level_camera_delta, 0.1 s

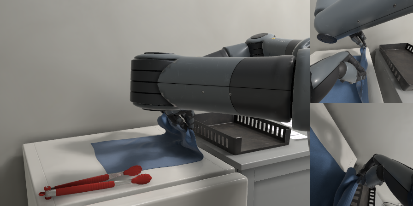R 35 306 1257, 49 86 17, -32 -1 95, 0, tips 16 39 124, 24 51 125, 6 49 125, -14 43 56. L 104 305 1065, 38 85 38, 64 5 -76, 0, tips 16 -43 124, 24 -49 124, 6 -51 126, -14 -43 56. Camera 1257, 0 21 98, 100 2 0

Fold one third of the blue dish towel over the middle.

R468527488505500487500t507542476i498475488m500480487r500500500 L470526488508492492501t508459476i498522488m500522486r500500500
